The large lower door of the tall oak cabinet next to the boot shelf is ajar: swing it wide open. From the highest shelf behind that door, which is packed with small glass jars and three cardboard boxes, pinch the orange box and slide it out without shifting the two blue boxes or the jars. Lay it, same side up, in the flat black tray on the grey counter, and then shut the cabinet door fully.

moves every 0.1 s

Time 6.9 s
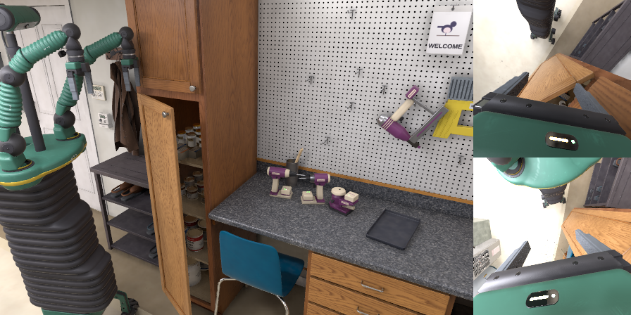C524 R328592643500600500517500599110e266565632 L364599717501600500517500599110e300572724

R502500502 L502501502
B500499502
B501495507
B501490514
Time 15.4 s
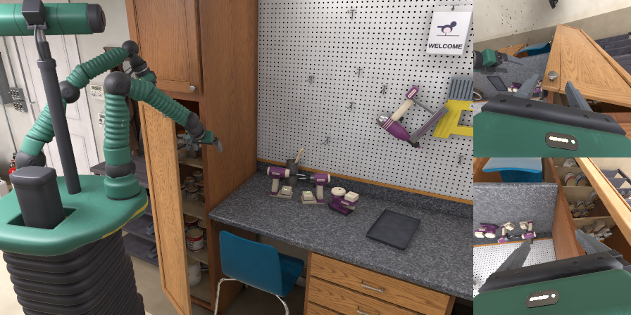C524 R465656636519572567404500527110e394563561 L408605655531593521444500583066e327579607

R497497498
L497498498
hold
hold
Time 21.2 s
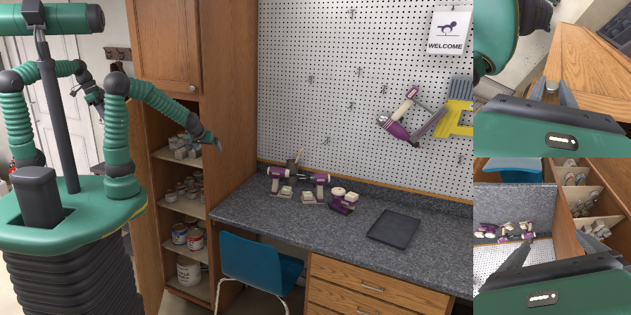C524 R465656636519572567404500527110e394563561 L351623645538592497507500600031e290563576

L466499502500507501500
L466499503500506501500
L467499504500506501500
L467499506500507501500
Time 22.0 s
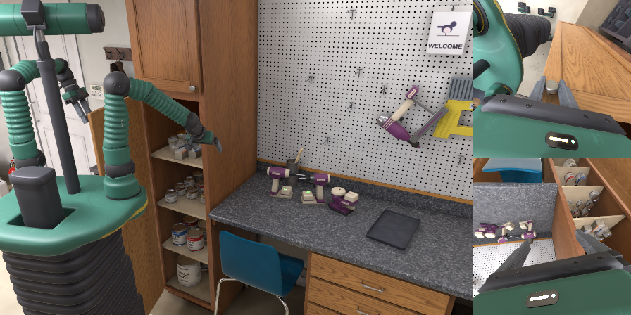C524 R465656636519572567404500527110e394563561 L324623650536592487532500595031e289563581

L473499509501505500500
L476499509500505500500
L478499508500504501500
R499498499 L481499507501503501500
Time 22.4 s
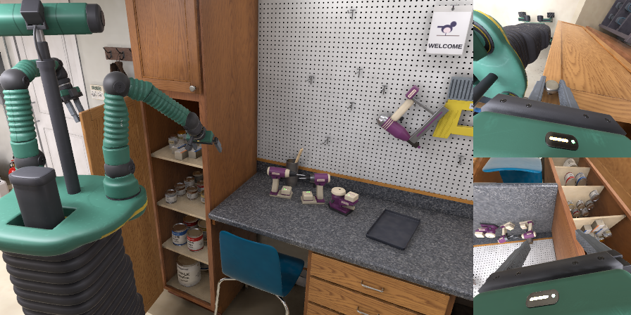C524 R465656636519572567404500527110e394563561 L315623654535592484542500591031e290563587

L484499507501503500500
L487499505500502500500
L490499504500501500500
L492499503
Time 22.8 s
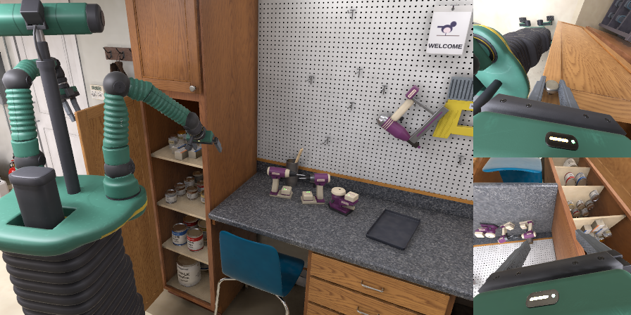C524 R465656636519572567404500527110e394563561 L309623657534592482547500588031e289564591

L495499502501500500500
L497499501
L498499500
hold
hold
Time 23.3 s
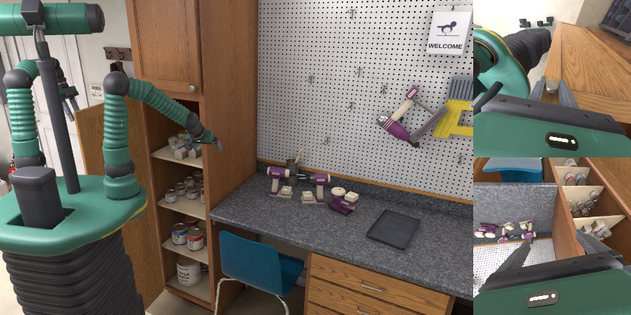C524 R465656636519572567404500527110e394563561 L308623658533592482548500588031e289564592

L498499500
L496499501500500500500
L494500502
L493500502500500500500
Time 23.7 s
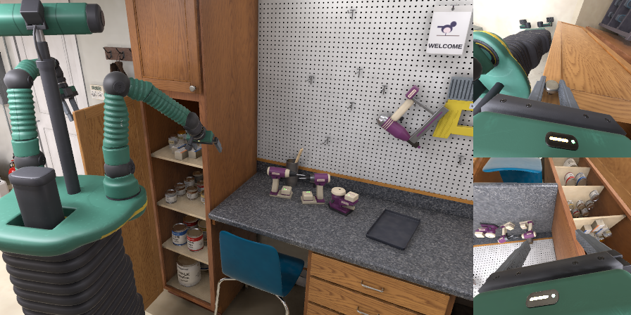C524 R465656636519572567404500527110e394563561 L307623658533592481549500587031e289564593

L493500502500500500500
L493500502500500500500
L494500502501500500500
L494500502501500500500
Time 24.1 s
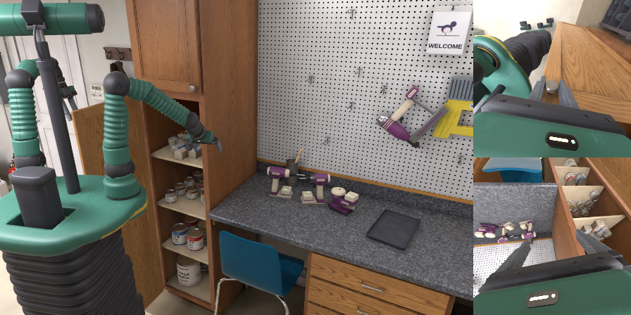C524 R465656636519572567404500527110e394563561 L305623660533592480551500586031e289565595

L493500502501500500500
L493500502500500500500
L493500502500500500500
L494500502501500500500
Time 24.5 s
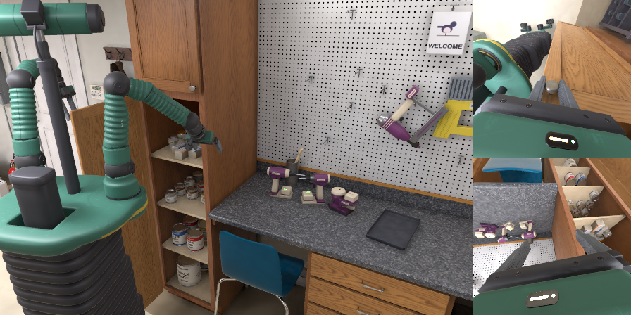C524 R465656636519572567404500527110e394563561 L303623661532592479553500585031e289565597

L493500502501500500500
L493500503501500500500
L493500503500501500500
L493500503
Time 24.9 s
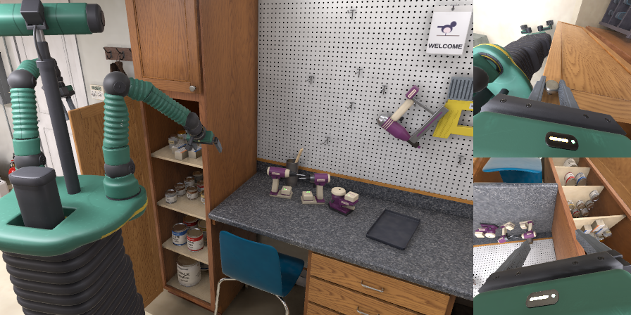C524 R465656636519572567404500527110e394563561 L300623663532592479555500583031e289566599

L494500503500500500500
L494500503501500500500
L494500503501500500500
L494500503500500500500
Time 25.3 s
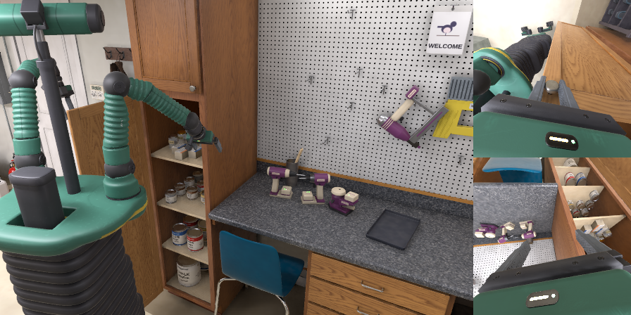C524 R465656636519572567404500527110e394563561 L298623664531592478557500582031e288567602

L494500503500500500500
L494500503500500500500
L494500502500500500500
L494500502501500500500
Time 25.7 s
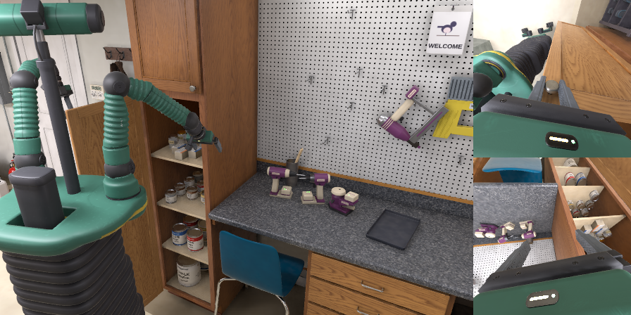C524 R465656636519572567404500527110e394563561 L296623666531592477559500580031e288567604

L494500502501500500500
L494500503500500500500
L493500503500500500500
L493500503500500500500
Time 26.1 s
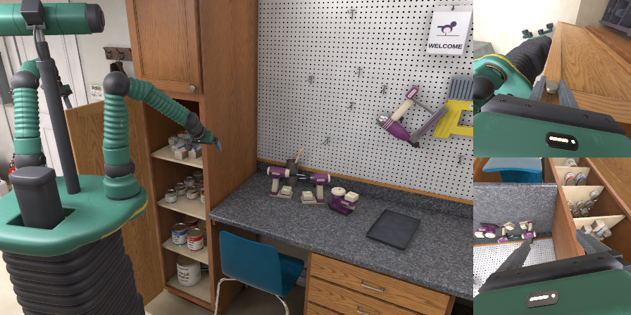C524 R465656636519572567404500527110e394563561 L294623667530592476561500579031e288568606

L494499503501500500500
L494499502501500500500
L494499502500500500500
L494500503500500500500
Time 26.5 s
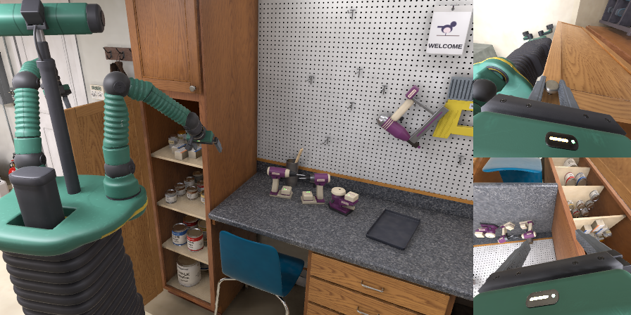C524 R465656636519572567404500527110e394563561 L292623669530592476563500578031e287569608

L494500503500500500500
L494500503501500500500
L494500503501500500500
L494500503501500500500
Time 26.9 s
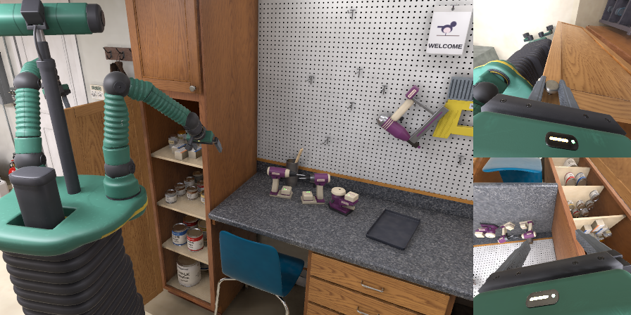C524 R465656636519572567404500527110e394563561 L290623671529592475565500576031e287570611

L494500503500500500500
L495500503500500500500
hold
hold
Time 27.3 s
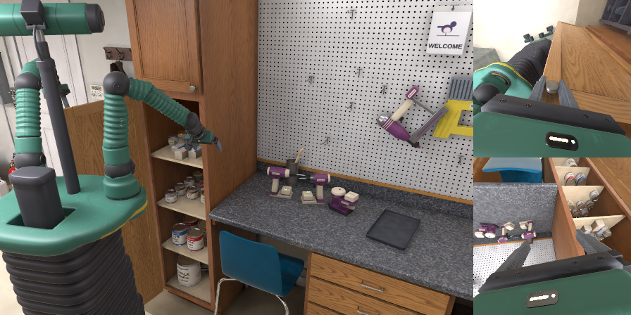C524 R465656636519572567404500527110e394563561 L289623672528592474566500575031e286571613

L499500499
hold
L499500499501499500526
R498499500
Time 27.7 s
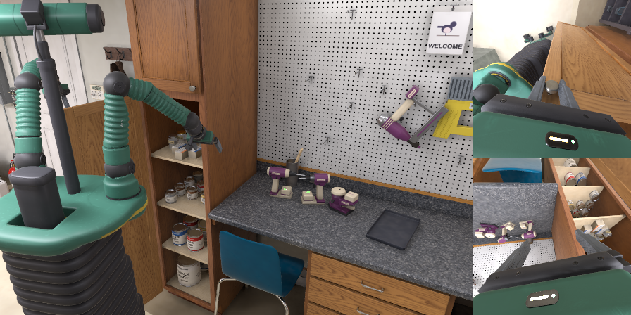C524 R465656636519572567404500527110e394563561 L289623672528593475566500575040e286571613

R496499502
R492499505499501500500 L499499499500499500500
R489500509498501501497
R485502513498501501500
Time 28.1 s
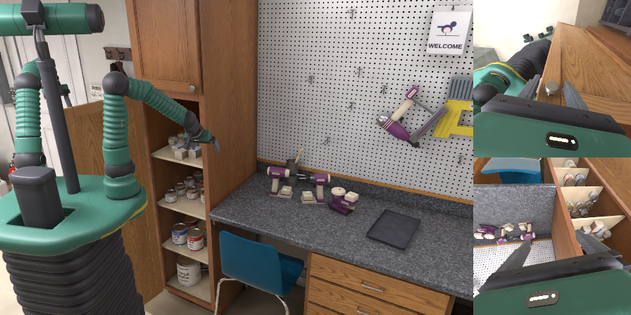C524 R462656640519573565404500528107e393563560 L289624672529593475565500576057e286571613

R482504516498501501496 L499499499
R478505520497502501500
R476506524496502501497
R473507528496502501500 L499497498
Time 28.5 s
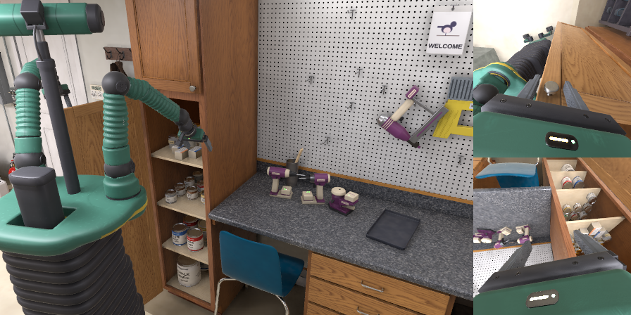C524 R454659648520576562405500531102e392563562 L289624672529593475565500576057e286571613

R471507530495502501500 L498495498500499500500
R471508531495503502500 L498492499500497500500
R472510531496503502495 L497489500501495501500
R473510531496503502500 L497484501501493501500
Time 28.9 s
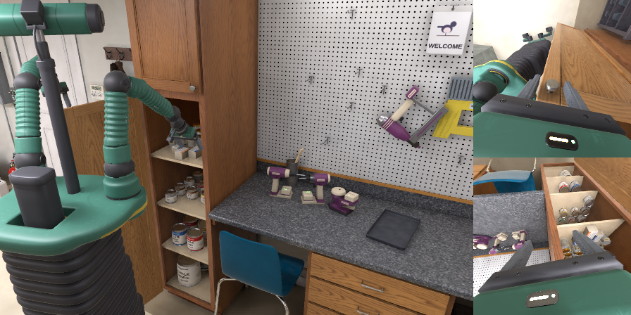C524 R441664663520581555406500535097e390564571 L288620672529593478561500579057e286571612

R473510532496502502500 L497480502501491501500
R473511532496502502500 L498479502501489501500
R473513533496503502496 L498479501501488500500
R473512533497503501500e476516537 L500479499500488498500
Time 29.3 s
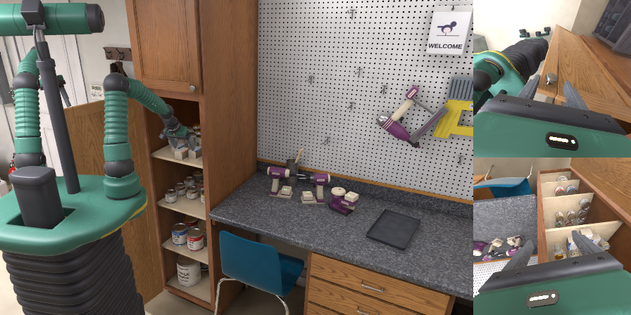C524 R430670678520585548408500538093e385568585 L287612674532593484548499588057e285571612

R474511533498503500497 L502481498499488496500e487500499
R476510534501503499500 L503482498499489495500e480500496
R478511535505503498500 L502482497499489494500e480500495
R478511536507503497500 L504483497499488494500e485501496
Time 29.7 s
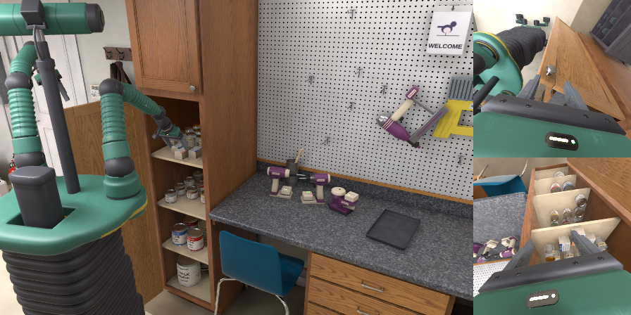C524 R420675693524584549409501543090e375576598 L288605674540591488532498595057e279570610

R478510536507503497500 L506483498499488495500e489501496
R483506526506502498500 L506486498499492496500
R493502511503501499497e499505506
R501499501501500500497e510497501 L503498498500499499500
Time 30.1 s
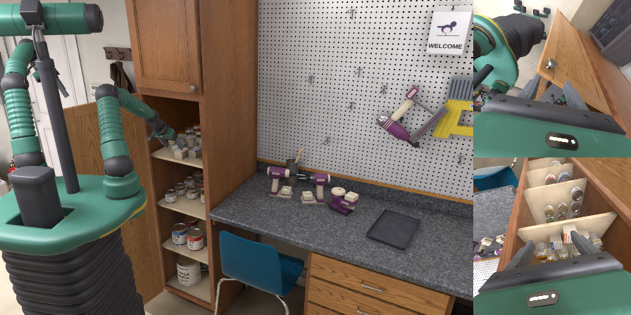C524 R414678703528580553411502545087e368582605 L289601674545589491523498597057e276570609

R503497499501500500500e511496500 L503498497
R497501508503501499500e499506506 L504494496500497499500
R488507523505502498500 L506490495500492497500
R486507523504502498500 L504491497500492496500
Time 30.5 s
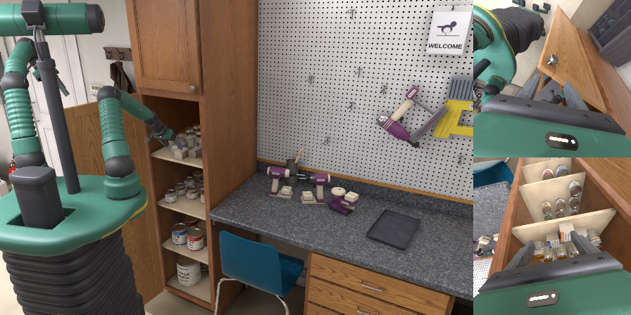C524 R412679707530578555411501546087e368585608 L291599673548588494517498599057e276570607

R492502511e498507508 L501495499
Re510497502
Re512496500
Re511497500
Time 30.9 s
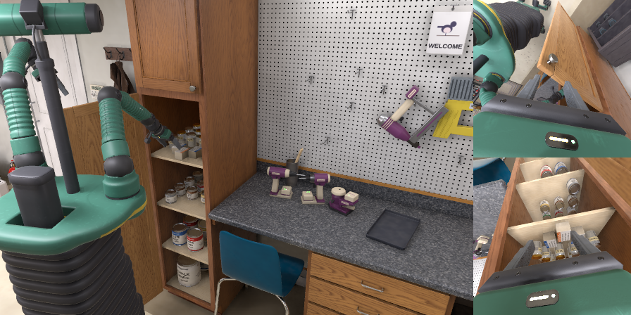C524 R410680711531577556412501547087e369586609 L290598673550587495514498599057e276569606

R502499499501500500497e510498501
R496503509502501499500 L505495496499496499500
R489508522504502499500 L506492496499492497500
R490507520504502499500 L504493497499493497500
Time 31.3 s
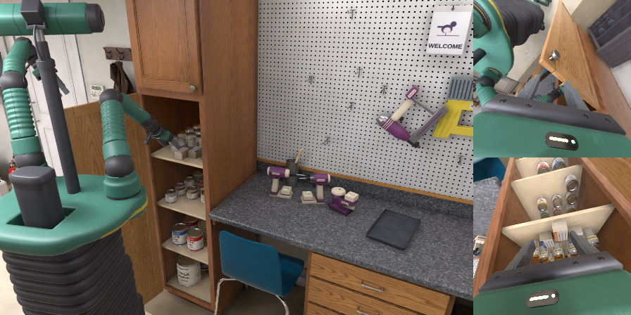C524 R408682715533575557413501549084e368589612 L292597672552586498508498600057e277568604

R495502509502501499500e499508506
Re509499502
Re511497501
R502498498e509499502 L504498496501499500500
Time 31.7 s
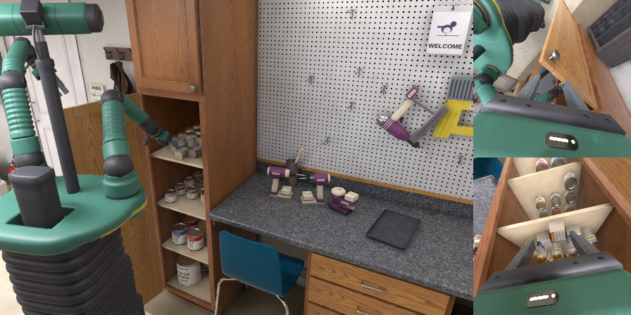C524 R407683718534574558413501550084e369590614 L292596672553585498505499600057e277568603

R498502506502500499500e501507506 L506496496500496498500
R493505516503501499500e492517512 L507494497499493497500
R494505514503501499500e493515510 L504495498500494498500
Re500506505 L501498499
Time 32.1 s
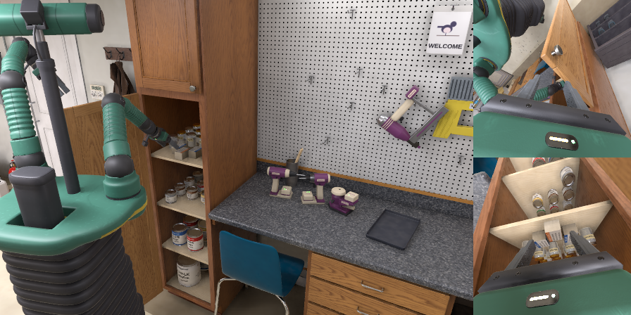C524 R405685723536571560414501551084e369594617 L294595672555583502498499600057e279567600

R500499500501500500497
R498500502501501500500 L503498497500498499500
R495502507502501499500e498510507 L505497496499496498500
R495502508 L505497497499496498500
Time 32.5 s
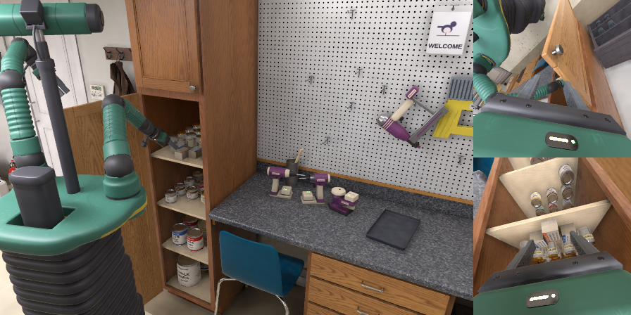C524 R403686726537570561414501551081e368596618 L295595671557582504494500600057e279566599

R498501505 L505497498500497499500
R501500502501500500500
hold
hold
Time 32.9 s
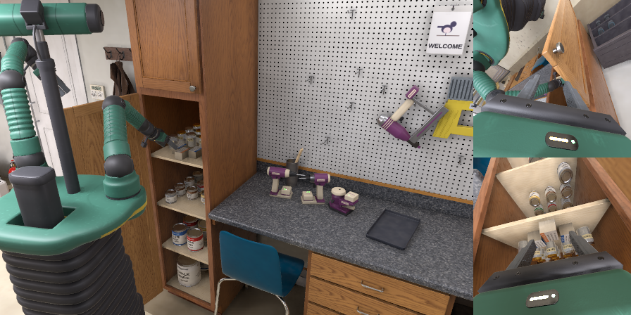C524 R403687727537570561414500552081e368597619 L295594672557582505492500600057e280566598

hold
hold
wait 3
R501499498
R502499497 L503499497
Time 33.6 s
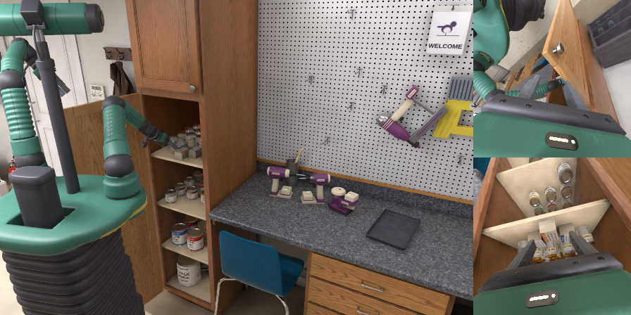C524 R403687727537570561414500552081e368597619 L295594671557582505492500600057e280566598

R503499497 L504499497
hold
hold
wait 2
R502499499
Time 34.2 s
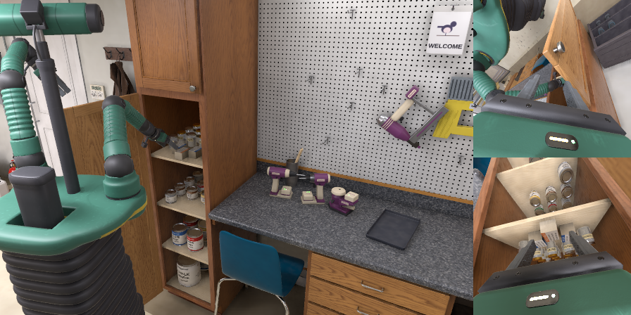C524 R403687727537570561414500552081e368597619 L296595671557582505492500600057e280566597

R504501501
R507504503
R509506505
R511508508
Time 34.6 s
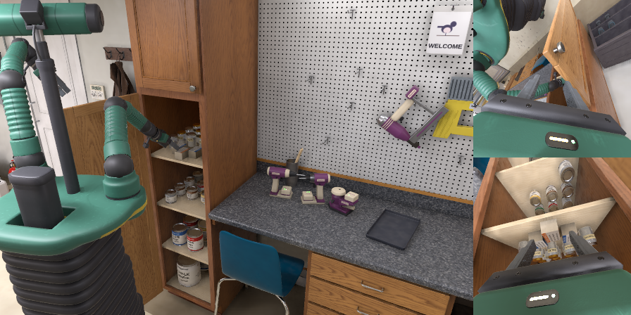C524 R406689728537570561414500552081e370599621 L296594671557582505492500600057e280566597

R513512510
R514514511
R514515511
R511515512501500500500
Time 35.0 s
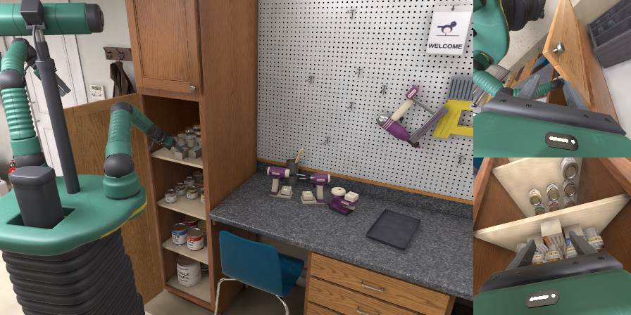C524 R411695733537570561414501552081e374606626 L296595671557582505492500600057e280566597

R509514514
R508514514
R509513513
R509511510
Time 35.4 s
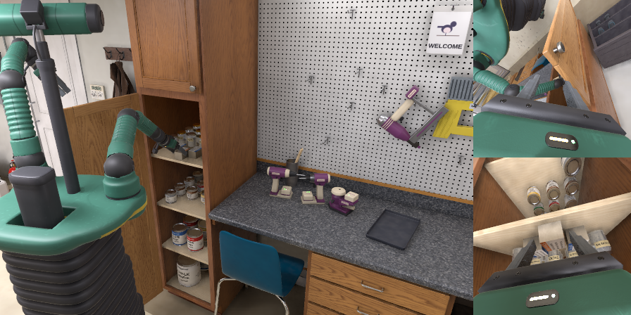C524 R414701739538570561415501552081e379616630 L296594671557582505492500600057e280566597

R508508507
R505505504
R503502502
hold
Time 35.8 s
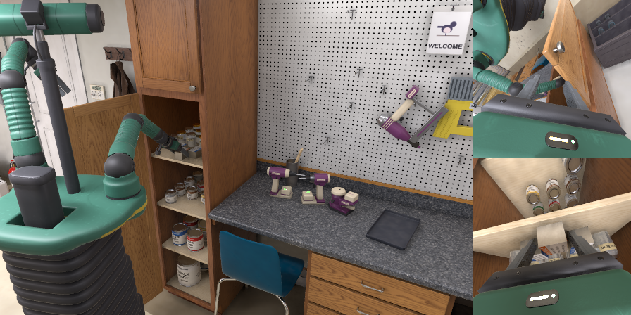C524 R417705743538569561415500552081e381620632 L296595671557582505492500600057e280566597

hold
R501498498
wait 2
R500499499500500500495
hold
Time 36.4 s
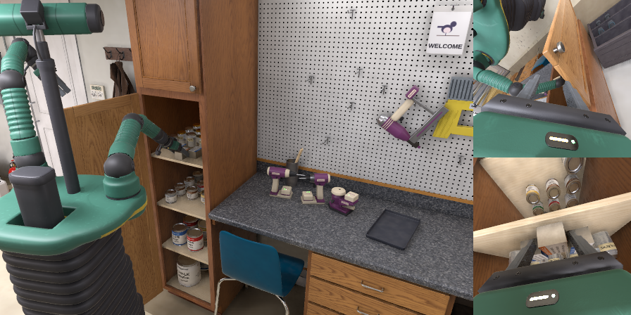C524 R417705743538569562414500552077e381621632 L296595671557582505492500600057e280566597

R500499499500500500495
hold
R501498498500500500495
hold
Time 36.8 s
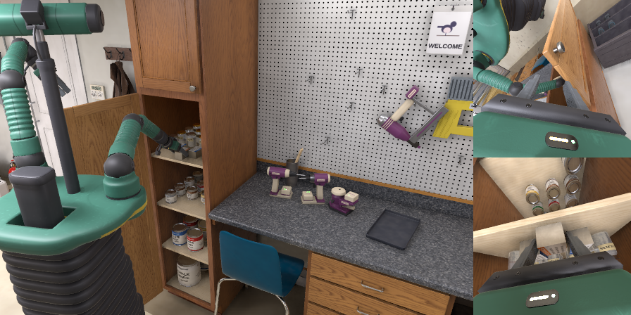C524 R417705743538569561414501552067e382621632 L296595671557582505492500600057e280566597

R501498498500500500495
hold
R501499498500500500495
hold
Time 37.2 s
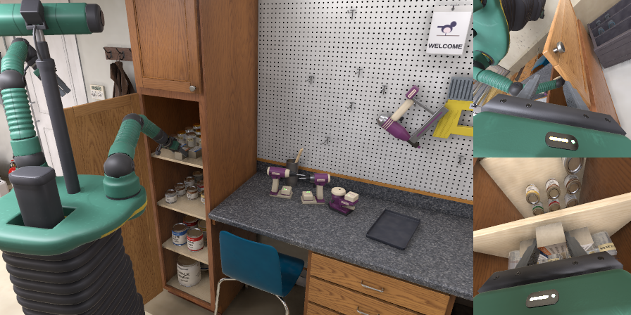C524 R417705743538569561414501552057e382621632 L296595671557582505492500600057e280566597

R501498498501500500495
hold
R501498498500500500495
hold
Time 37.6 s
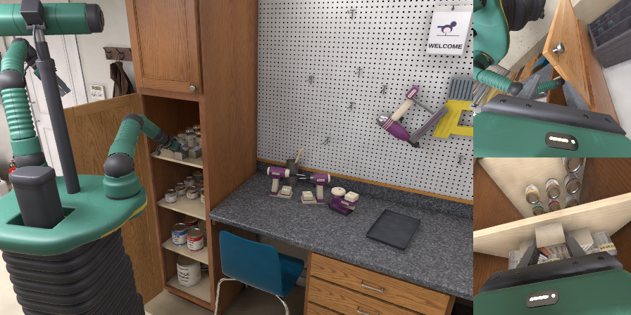C524 R417705743538569562414501552055e381621632 L296595671557582505492500600057e280566597

hold
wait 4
R500498497
R499498495
R498498493
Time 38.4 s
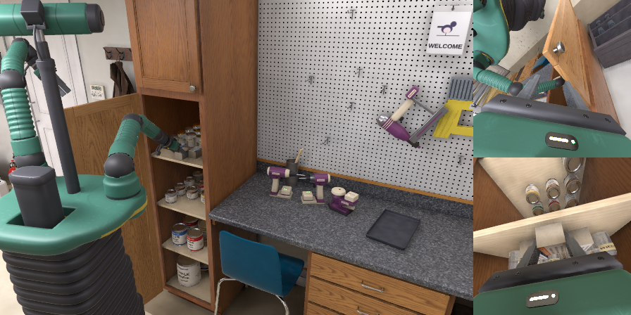C524 R417705743538569562414501552055e381620632 L296595671557582505492500600057e280566597

R496497491
R495497488
R494497487
R494497487
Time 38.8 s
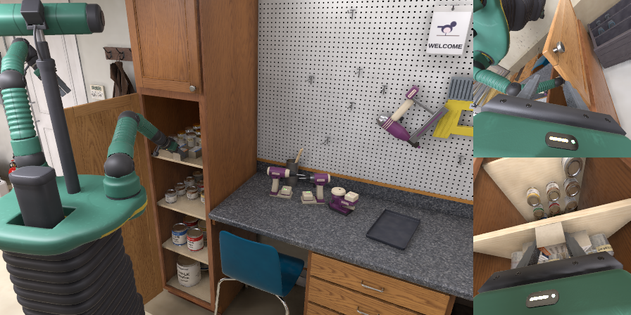C524 R414705739538569562414501552055e377617630 L296595671557582505492500600057e280566597

R493496486
R494496486
R494496487
R495496489
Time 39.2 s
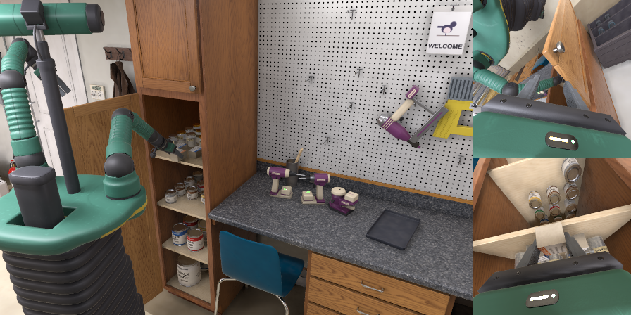C524 R411705735537569562414501552055e371613628 L296595671557582505492500600057e280566597

R497495491
R498496493e500497499
R499497495
R500497497
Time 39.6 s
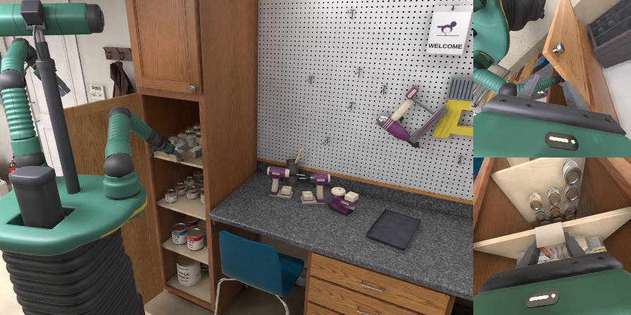C524 R410704732538569561414501552055e370611627 L296595671557582505492500600057e280566597

hold
hold
hold
Re509499502
Re516497503
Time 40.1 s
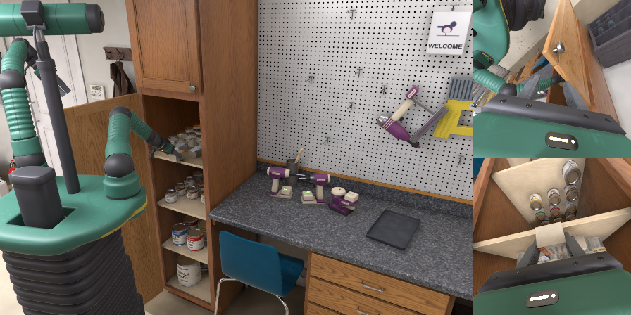C524 R409704732538570561414501552055e371611627 L296595671557582505492500600057e280566597

Re519496502
Re520497502
R501498497e522498502
Re525499503
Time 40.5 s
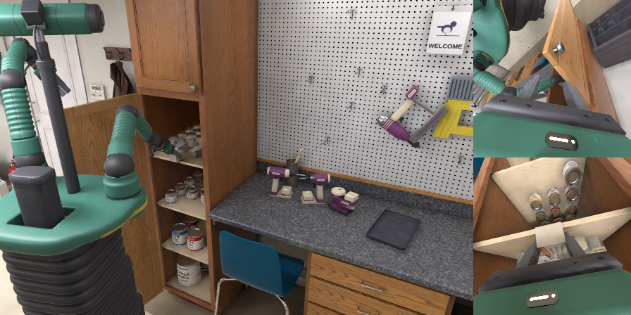C524 R410704732538569561414501552055e379609627 L296595671557582505492500600057e280566597

Re527500502
Re528502502
Re529505502
R501498498e530507501
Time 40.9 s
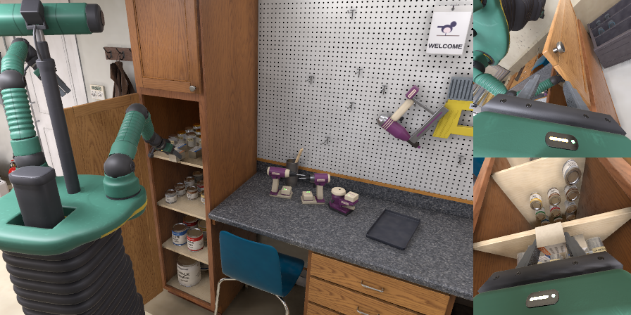C524 R410704732538569561415501552055e391609628 L296595671557582505492500600057e280566597

Re531510501
Re530512501
Re530515501
Re529517500
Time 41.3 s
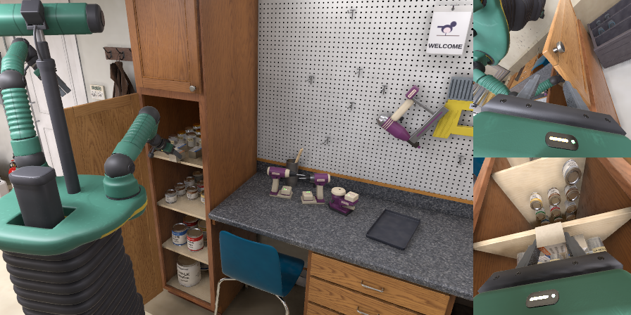C524 R410704732538569561415501552055e403613627 L296595671557582505492500600057e280566597

R500497497e521514500
R499497495e510506499
R496496490
R493494486501500500500
